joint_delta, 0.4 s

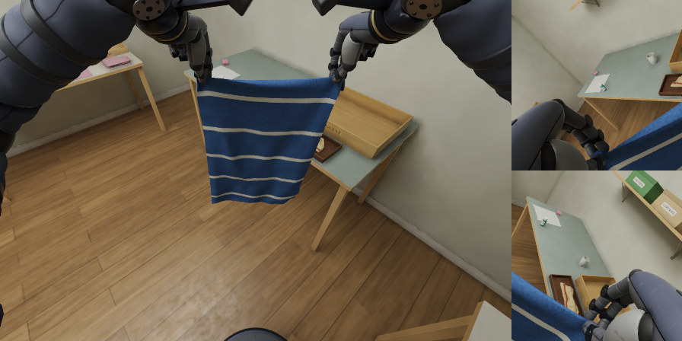R joints 93 42 -59 115 59 -100 60, 546 -161 604, 21 0 -98, 98 0 21, 0, tips 20 44 121, 23 59 125, 5 51 122, -10 43 56, -22 42 51. L joints 94 32 -61 112 55 -104 65, 548 102 603, 21 0 -98, -98 -1 -21, 0, tips 12 -44 121, 23 -56 124, 6 -59 124, -10 -43 56, -22 -42 51. Torso joints 934. Base. Head 0 49. Camera 129 0 803, 66 0 -75, 0 -100 0

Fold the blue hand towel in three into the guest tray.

R499502501501500501500500t498516493i498488495m500495497r500500500l501499501 L500499500500500499500501t505483492i499509497m499510495r500500500l501501501 B500500563
